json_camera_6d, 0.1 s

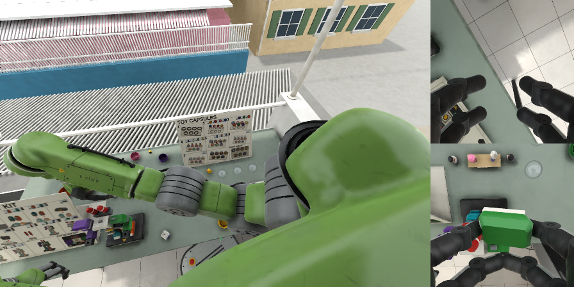R -371 166 535, 0 57 82, 98 -17 12, 36, tips 18 -25 146, 18 27 146, -18 6 140, -18 -5 140. L -550 477 532, -1 58 81, -31 77 -55, 32, tips 18 24 147, 18 -24 147, -18 -24 146, -18 24 147. Base. Camera 854, 1 -58 -82
{"right": {"position": [-0.371, 0.166, 0.535], "rotation": [-0.209, -0.802, 0.560, 0.978, -0.168, 0.124], "gripper": 0.036, "thumb": [0.018, -0.025, 0.146], "index": [0.018, 0.027, 0.146], "middle": [-0.018, 0.006, 0.140], "ring": [-0.018, -0.005, 0.140]}, "left": {"position": [-0.550, 0.477, 0.532], "rotation": [0.950, 0.259, -0.174, -0.312, 0.772, -0.554], "gripper": 0.032, "thumb": [0.018, 0.024, 0.147], "index": [0.018, -0.024, 0.147], "middle": [-0.018, -0.024, 0.146], "ring": [-0.018, 0.024, 0.147]}, "base": [0.000, 0.000, 0.000]}

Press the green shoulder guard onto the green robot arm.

{"right": {"position": [-0.366, 0.165, 0.533], "rotation": [-0.209, -0.802, 0.560, 0.978, -0.167, 0.127], "gripper": 0.021, "thumb": [0.018, 0.004, 0.133], "index": [0.018, -0.014, 0.127], "middle": [-0.018, -0.012, 0.131], "ring": [-0.018, 0.013, 0.130]}, "left": {"position": [-0.545, 0.476, 0.530], "rotation": [0.950, 0.261, -0.172, -0.312, 0.771, -0.555], "gripper": 0.032, "thumb": [0.018, 0.023, 0.146], "index": [0.018, -0.024, 0.147], "middle": [-0.018, -0.024, 0.146], "ring": [-0.018, 0.023, 0.147]}, "base": [0.000, 0.000, 0.000]}
